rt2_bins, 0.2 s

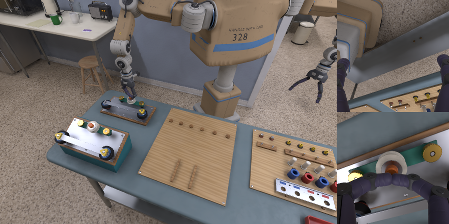R -85 -586 954, 0 0 -100, 91 42 0, 0, tips 0 -8 130, 0 4 130. L 292 340 983, 8 -24 -97, 94 34 0, 126, tips 0 75 146, 0 -74 147. Base. Camera 753 -684 1653, -65 26 -71, 37 93 0

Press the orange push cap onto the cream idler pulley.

0 128 128 127 128 128 128 255 128 128 128 128 128 128 128 128 128 128 128 128 0 128 128 128 128 128 128 128 128 128
